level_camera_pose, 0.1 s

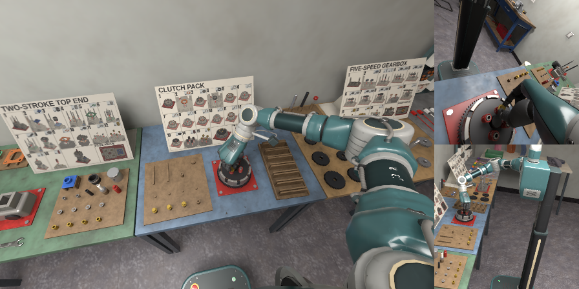R 55 626 358, 0 100 1, -71 1 -71, 1, tips 20 36 124, 16 57 125, 7 45 63, -10 42 56, -22 42 51. Base. Head -11 53. Camera 1528, 0 80 60, 100 0 0
R514657339500600501429501429001t500500500i500500500m500500500r500500500l500500500 B500500500 E500500

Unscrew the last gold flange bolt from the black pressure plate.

R514656339501600501429501429000t494517494i503483493m500499500
